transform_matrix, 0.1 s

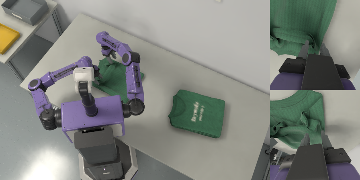R 569 -155 884, -26 -22 -94, 78 -61 -8, 42. L 413 -39 885, -12 -32 -94, -82 56 -8, 42. Base. Camera -557 -136 2582, 45 -8 -89, -16 -99 1
right matrix: 0.561 0.785 -0.264 0.569 0.758 -0.615 -0.217 -0.155 -0.332 -0.079 -0.940 0.884; gripper: 0.042
left matrix: -0.557 -0.821 -0.123 0.413 -0.762 0.565 -0.318 -0.039 0.331 -0.084 -0.940 0.885; gripper: 0.042
base: 0.000 0.000 0.000

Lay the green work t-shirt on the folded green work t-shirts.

right matrix: 0.577 0.790 -0.210 0.557 0.784 -0.607 -0.130 -0.163 -0.231 -0.089 -0.969 0.888
left matrix: -0.576 -0.815 -0.058 0.409 -0.785 0.572 -0.237 -0.053 0.226 -0.091 -0.970 0.888
